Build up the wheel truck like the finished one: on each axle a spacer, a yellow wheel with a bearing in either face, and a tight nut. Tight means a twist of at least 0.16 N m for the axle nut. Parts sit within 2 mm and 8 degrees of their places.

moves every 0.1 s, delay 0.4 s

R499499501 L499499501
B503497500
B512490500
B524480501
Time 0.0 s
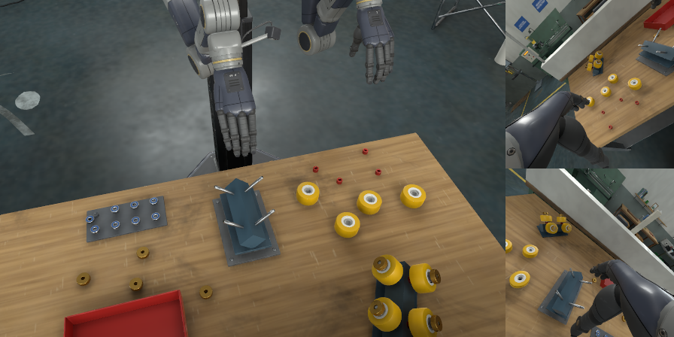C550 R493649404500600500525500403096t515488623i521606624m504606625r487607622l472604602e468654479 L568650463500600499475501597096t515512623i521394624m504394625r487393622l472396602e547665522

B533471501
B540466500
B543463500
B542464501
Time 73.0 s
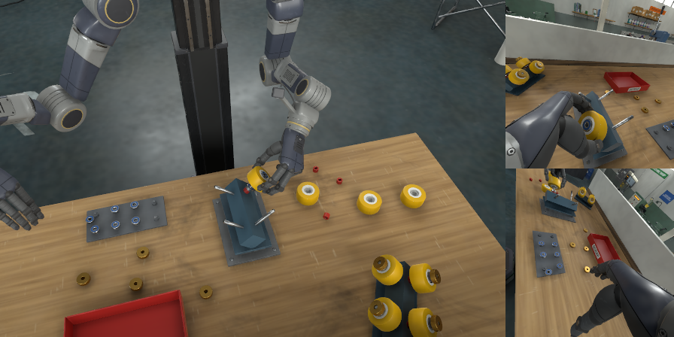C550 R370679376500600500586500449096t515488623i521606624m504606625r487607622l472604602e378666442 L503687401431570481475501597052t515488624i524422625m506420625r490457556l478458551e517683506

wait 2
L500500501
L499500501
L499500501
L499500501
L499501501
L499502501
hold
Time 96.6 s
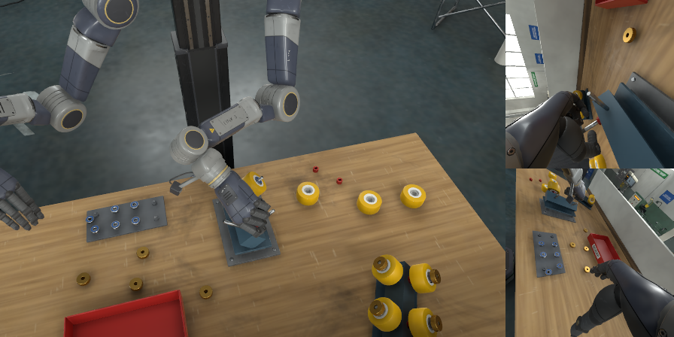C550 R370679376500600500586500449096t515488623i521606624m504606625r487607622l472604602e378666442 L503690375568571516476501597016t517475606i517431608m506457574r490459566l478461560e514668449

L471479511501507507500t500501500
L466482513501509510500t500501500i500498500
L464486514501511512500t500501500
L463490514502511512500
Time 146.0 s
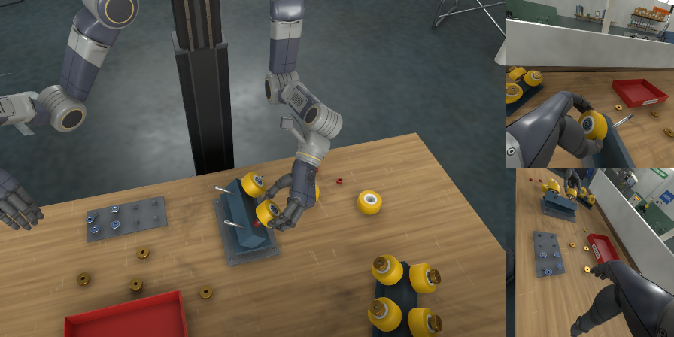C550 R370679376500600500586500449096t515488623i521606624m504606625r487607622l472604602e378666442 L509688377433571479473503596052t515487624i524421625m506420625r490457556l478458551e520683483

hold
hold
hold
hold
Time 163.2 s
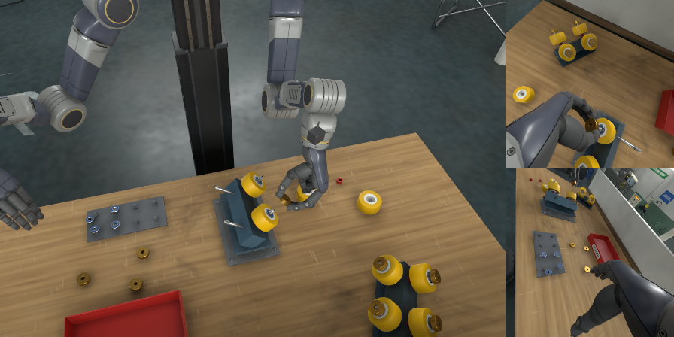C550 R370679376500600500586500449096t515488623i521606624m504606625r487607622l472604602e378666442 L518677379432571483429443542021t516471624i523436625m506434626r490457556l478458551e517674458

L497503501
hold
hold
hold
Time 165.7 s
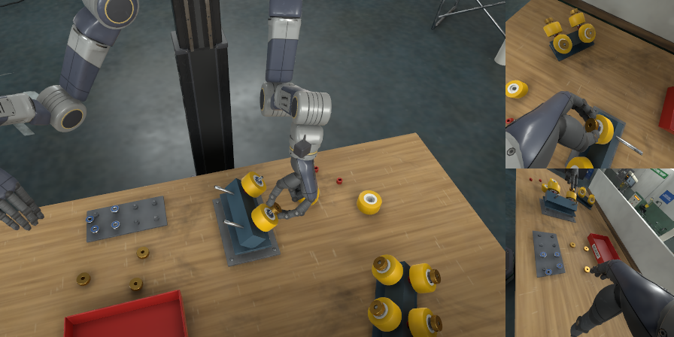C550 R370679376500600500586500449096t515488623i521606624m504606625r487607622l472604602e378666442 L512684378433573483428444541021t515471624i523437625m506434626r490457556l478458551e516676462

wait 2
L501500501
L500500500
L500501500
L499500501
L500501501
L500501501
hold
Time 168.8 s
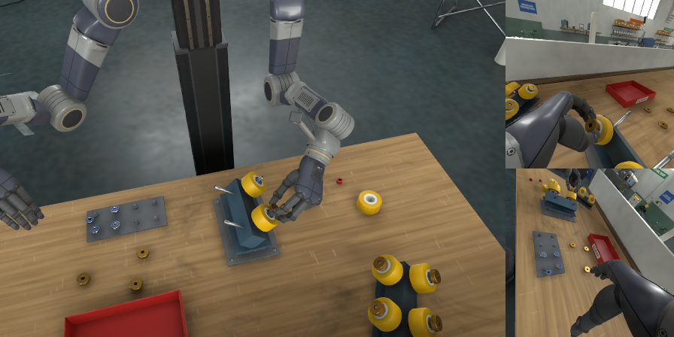C550 R370679376500600500586500449096t515488623i521606624m504606625r487607622l472604602e378666442 L512685378433571480491519598021t516471624i523437625m506435625r490457556l478458551e521682481

L501501501475525494500
L501501501476525494500
L502500500476525494500
L502500500475525494500
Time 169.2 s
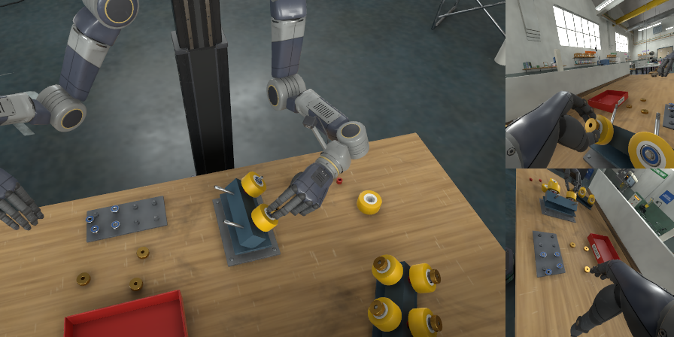C550 R370679376500600500586500449096t515488623i521606624m504606625r487607622l472604602e378666442 L512685378432570479529553580021t516471624i523437625m506435625r490457556l478458551e523681475

L502501500475525493500
L501500500476525493500
L501500500478523494500
L501500500480521495500
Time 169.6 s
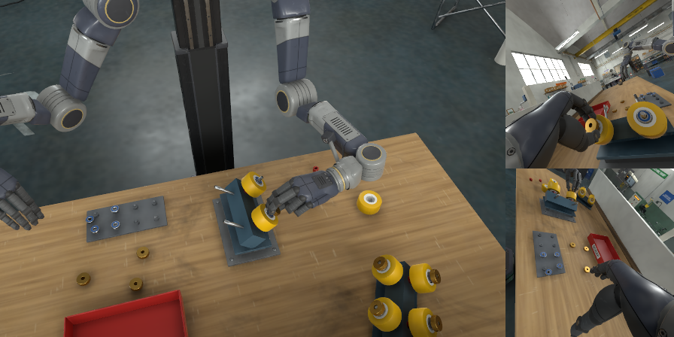C550 R370679376500600500586500449096t515488623i521606624m504606625r487607622l472604602e378666442 L512685378430568479558571539021t517471624i524437625m506435625r490457556l478458551e529676462

L501500500485516496500
L501500501491510497500
L500500501495505498500
Lt498484495
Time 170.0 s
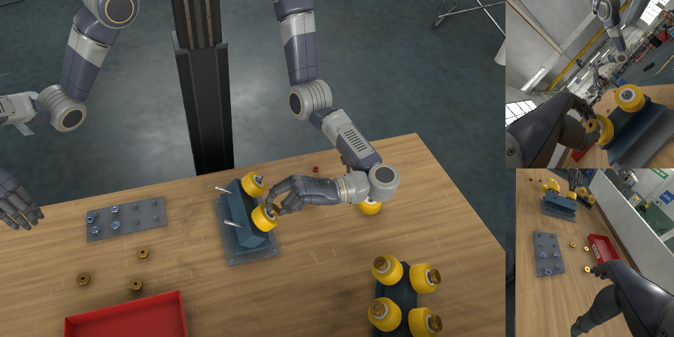C550 R370679376500600500586500449096t515488623i521606624m504606625r487607622l472604602e378666442 L512685378429567481570569483021t517471624i524436625m506434625r490457556l478458551e538664447

L500500501500500500500
hold
hold
Lt499492498i499504499m500505498
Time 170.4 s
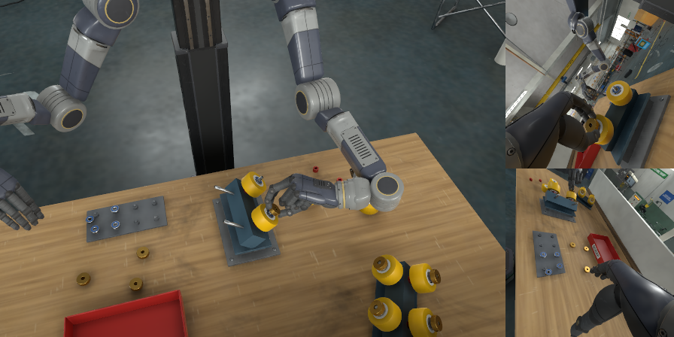C550 R370679376500600500586500449096t515488623i521606624m504606625r487607622l472604602e378666442 L512685378429568481569564466021t517471624i524436625m506434625r490457556l478458551e539661445

Lt501500500i500501500m500501500
Lt500502500i500498500m500499500
Lt500503500i500497500m500497500
Lt499503500i500496500m500496500
Lt499506500i500493500m500493500r500501502l500501501
Lm500496500r500504503l500501504
Lr500501505l500501503
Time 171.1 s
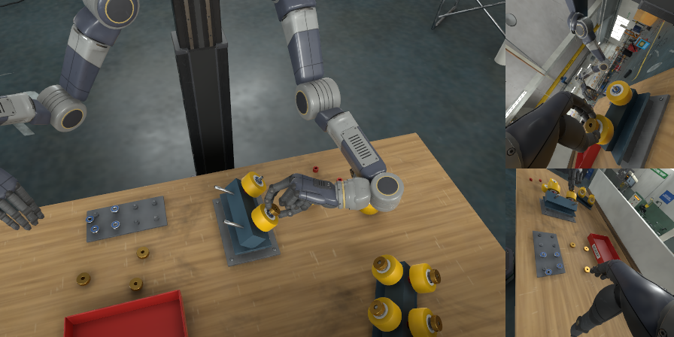C550 R370679376500600500586500449096t515488623i521606624m504606625r487607622l472604602e378666442 L512685378429568481569564466024t517473624i524435625m506433626r490457556l478458551e539661445

L501499502r500501504l501501505
Lr500499505l500500503
L501499501502498500500r500501505l500500503
L501500501506494501500r500501504l500500502
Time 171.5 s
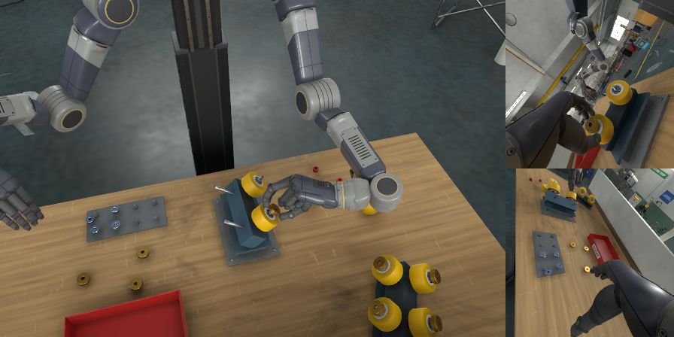C550 R370679376500600500586500449096t515488623i521606624m504606625r487607622l472604602e378666442 L512686378429568482569564466036t516478624i524428625m506427626r490459558l478460553e539661445

L500500501512488503500r500500502
L500499502519481506500r500500501
L500499502526474507500l501500501
L500499501532470508500
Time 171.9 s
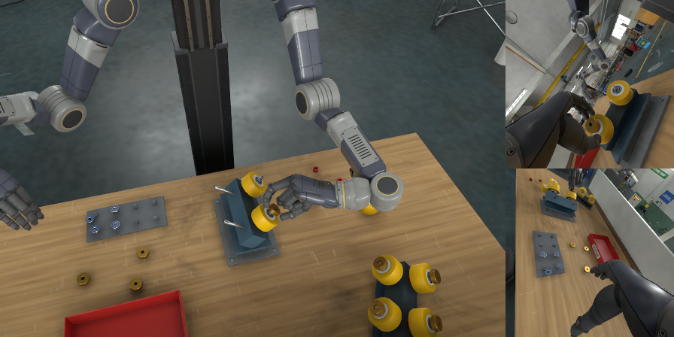C550 R370679376500600500586500449096t515488623i521606624m504606625r487607622l472604602e378666442 L512686378429568481570565472037t516479624i524427625m506427626r490460565l478460558e538662446

L500498501534467509500l500501501
L500499502534466509500l500501501
L500499502534466509500
L500498501535465509500
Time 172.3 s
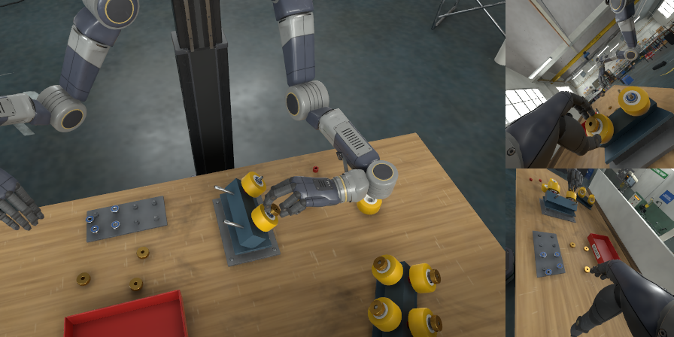C550 R370679376500600500586500449096t515488623i521606624m504606625r487607622l472604602e378666442 L512686378430569482564573525037t516479624i524427625m506427626r490460566l479460559e532673457

L500498501534466509500
L500499501533467509500
L500499501533467508500
L500499501533467508500
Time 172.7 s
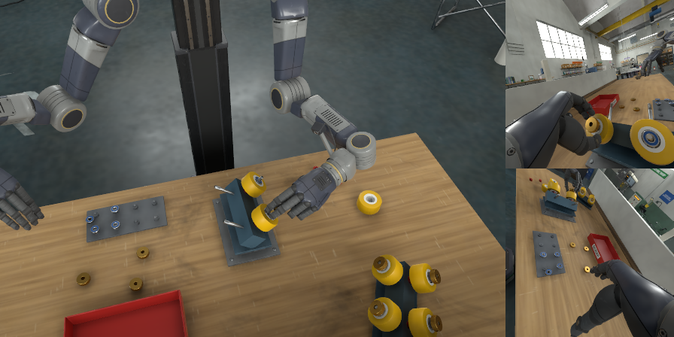C550 R370679376500600500586500449096t515488623i521606624m504606625r487607622l472604602e378666442 L512685378431570482526548584037t516479624i524427625m506427626r490460566l479461560e523681475

L500499500533466509500
L501499500534466509500
L502498499533467508500
L502499499529470507500
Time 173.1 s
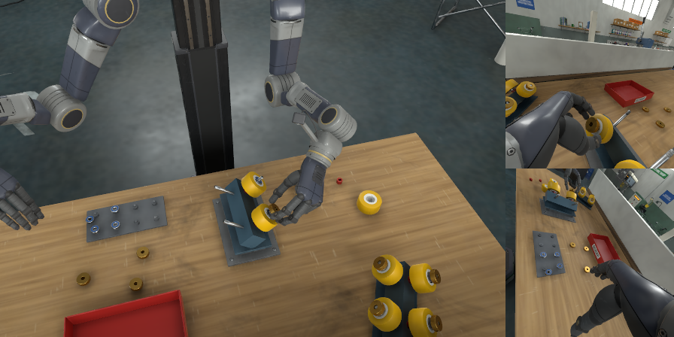C550 R370679376500600500586500449096t515488623i521606624m504606625r487607622l472604602e378666442 L512685378431570482475500597037t516479624i524427625m506427626r490460566l479461560e520682481

L501500500524476505500
L500500501518484504500
L501500502511490502500
L501500502
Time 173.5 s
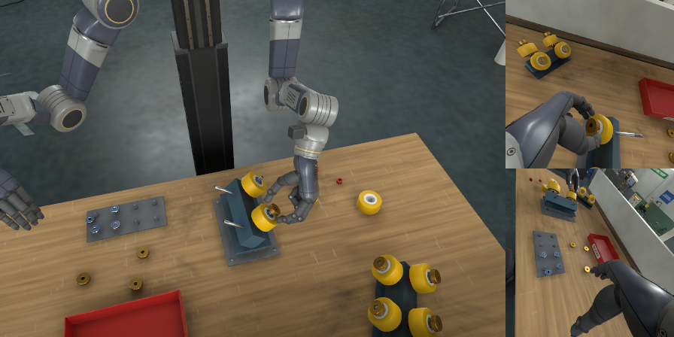C550 R370679376500600500586500449096t515488623i521606624m504606625r487607622l472604602e378666442 L512685378431570481439459568037t516479624i524427625m506427626r490460566l479461560e519680473

hold
hold
Lt499495500i500505500m500505500
L501499501500500501500
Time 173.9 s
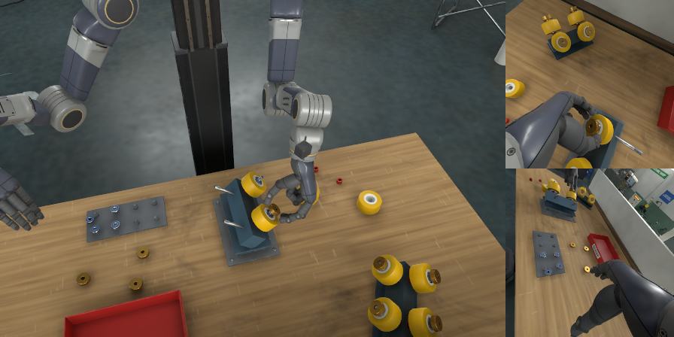C550 R370679376500600500586500449096t515488623i521606624m504606625r487607622l472604602e378666442 L512685378432571482429443541037t516479624i524427625m506427626r490460566l479461560e518677463

Lt500495500i500505500m500505500
Lt500495500i500505500m500506500
Lt500496500i500505500m500505500
Lt500501500i500505500m500506500
L500500501499501499500i500506500m500500499
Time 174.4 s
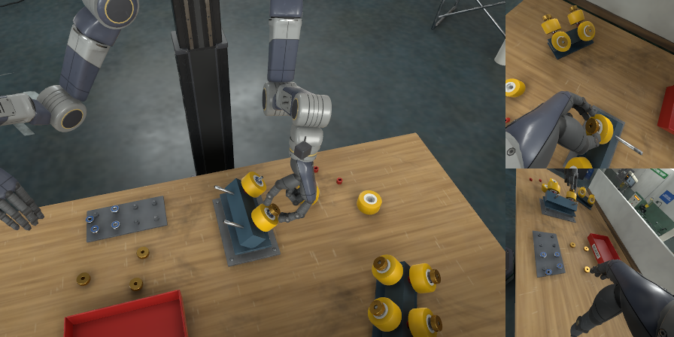C550 R370679376500600500586500449096t515488623i521606624m504606625r487607622l472604602e378666442 L512685378432571482429442541029t515475624i524432625m506431626r490460566l479461560e518676463

L500500501496504499500t500493498i500503499m500504498
L500500502491509498500t501485496i499504498m500505497r500500498l500500498
L500499502486514497500t501483496i499504498m500507498r500500497l501500497
L501499502481519495500t501486497m500506498
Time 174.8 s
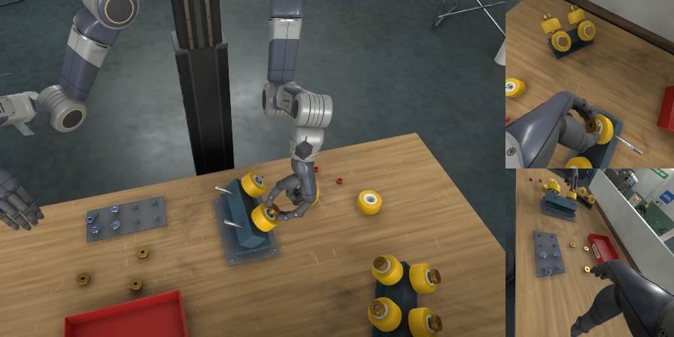C550 R370679376500600500586500449096t515488623i521606624m504606625r487607622l472604602e378666442 L512685378432571482429442541024t515475625i524436626m506435626r490460566l479461560e518677463

L501500502477523494500t500488497r500500497l501499497
L501500502475525494500t500486496i499506498m500507497r500500497
L501500502475525494500t499484496i499507498m500508497l500500498
L501500502475525494500t499483495i498508498m500509497r500500497l500500498
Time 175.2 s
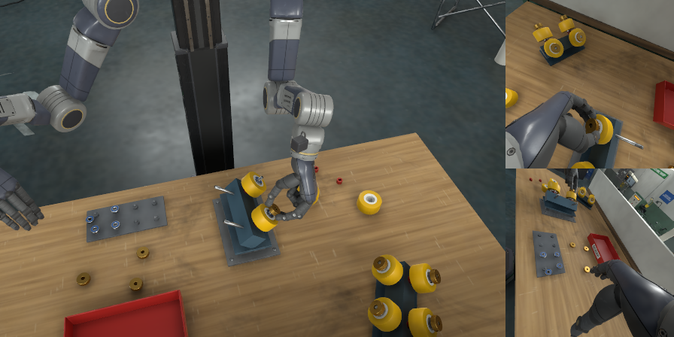C550 R370679376500600500586500449096t515488623i521606624m504606625r487607622l472604602e378666442 L512685378432571482434451557022t516472624i524437625m506435625r490460564l479461558e518679468

L502500501474526494500l500500498
L502501501474526494500r500499497l500499498
L502501502475526494500l500499498
L502501502475526493500
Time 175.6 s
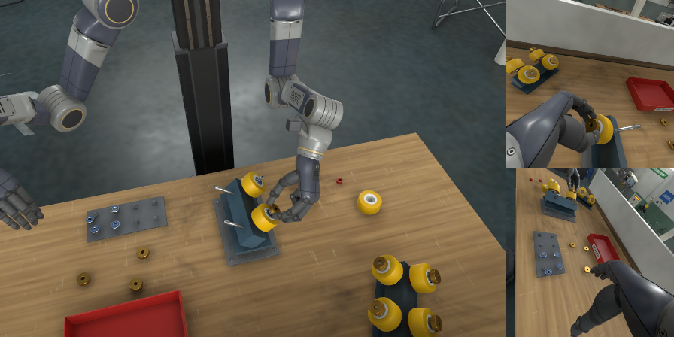C550 R370679376500600500586500449096t515488623i521606624m504606625r487607622l472604602e378666442 L512685378432571482463488592021t516472624i524437625m506435625r490460561l479460555e521682480

L502501501474526493500r500499499
L502501501474526494500l500499499
L501501501475526494500
L501501501475526493500t498483495r499499499
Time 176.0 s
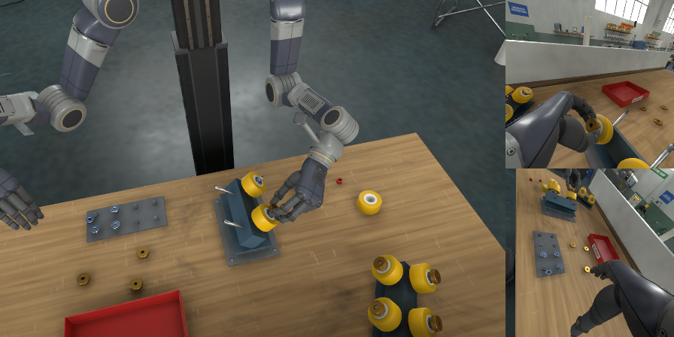C550 R370679376500600500586500449096t515488623i521606624m504606625r487607622l472604602e378666442 L512685378431570482503527596021t516472624i524436626m506435625r490459558l479459552e522682478

L501501501474526493500e511487468
L501501500475527493500
L501501500475527493500
L501501500475526493500
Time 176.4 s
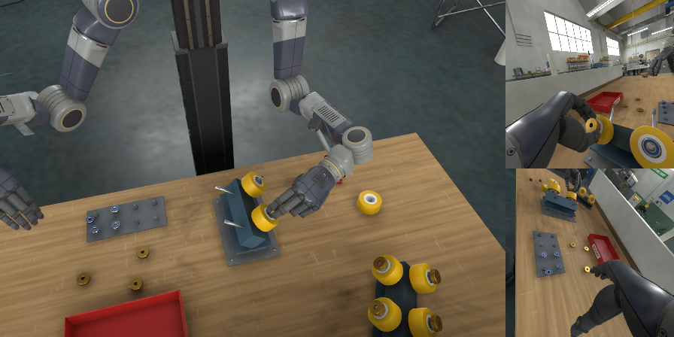C550 R370679376500600500586500449096t515488623i521606624m504606625r487607622l472604602e378666442 L512685378431570481536556574021t517472624i524436626m506435625r490459557l478459551e526680472

L501500500475526493500t497484495i499509497r500499499
L501500500476526493500
L501500501478523494500
L501499501482519494500
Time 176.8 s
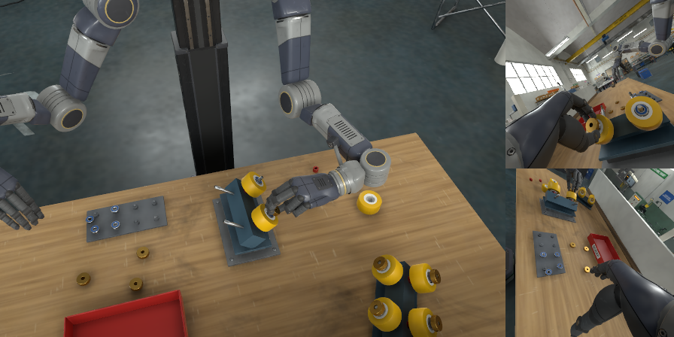C550 R370679376500600500586500449096t515488623i521606624m504606625r487607622l472604602e378666442 L512685378431570481564571528021t517471624i524436626m506435625r490458556l478458551e531673458

L501499501488514495500
L501499501493508497500
L501498501497504499500
hold
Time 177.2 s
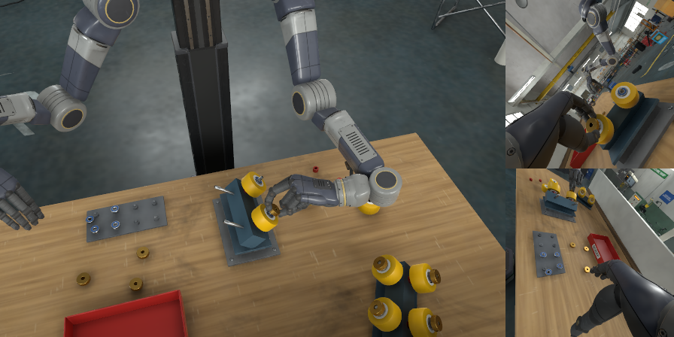C550 R370679376500600500586500449096t515488623i521606624m504606625r487607622l472604602e378666442 L512685378430569481571565472021t516471624i524436625m506435626r490457556l478458551e539662445

hold
Lt498490497i499505498m500506498
Lt500498500i500501500m500501500
Lt500501500i500499500m500499500
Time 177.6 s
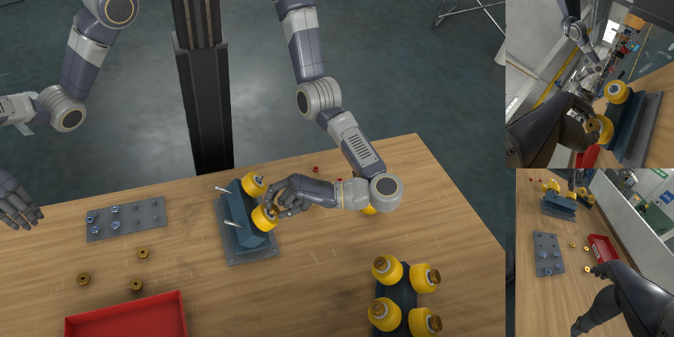C550 R370679376500600500586500449096t515488623i521606624m504606625r487607622l472604602e378666442 L512685378430569482569559459021t516471624i524436625m506435626r490457556l478458551e539659443

Lt500502500i500497500m500497500
Lt499503500i500497500m500496500
Lt499506500i500493500m500494500r500501501l500501501
L500500502t499506500i499493500r500501502l500500503
Lt500504500i499495500r500502506l500501503
Lm500499499r500501504l501502506
